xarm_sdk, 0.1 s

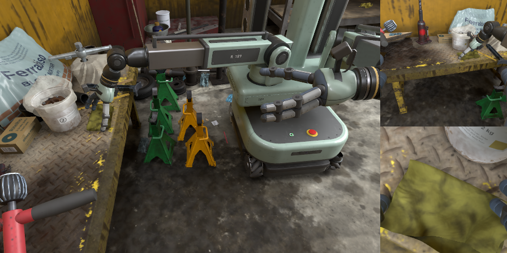R 222 -877 475, 17 -51 -84, -86 -50 13, 119, tips 0 -71 145, 12 69 147, -12 61 147. L 540 -370 760, -27 -95 -18, -96 28 0, 126, tips 0 75 145, 12 -74 147, -12 -74 147. Camera 916 -546 1024, -73 3 -68, 8 100 -4
right.set_servo_cartesian([221.6, -876.9, 474.7, 171.2, -31.2, -55.4])
right.set_gripper_position(800)
right.move_thumb(0.0, -70.7, 145.4)
right.move_index(11.5, 69.0, 146.7)
right.move_middle(-11.5, 61.2, 147.0)
left.set_servo_cartesian([540.1, -369.5, 759.6, -179.7, -79.8, -106.4])
left.set_gripper_position(850)
left.move_thumb(0.0, 75.1, 145.5)
left.move_index(11.5, -74.1, 146.5)
left.move_middle(-11.5, -74.1, 146.5)

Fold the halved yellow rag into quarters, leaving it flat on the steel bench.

right.set_servo_cartesian([220.9, -877.6, 468.3, 174.2, -31.6, -56.9])
right.set_gripper_position(799)
right.move_thumb(0.0, -70.3, 145.9)
right.move_index(11.5, 68.4, 146.8)
right.move_middle(-11.5, 61.1, 147.0)
left.set_servo_cartesian([540.2, -369.6, 759.5, -179.9, -79.8, -106.3])
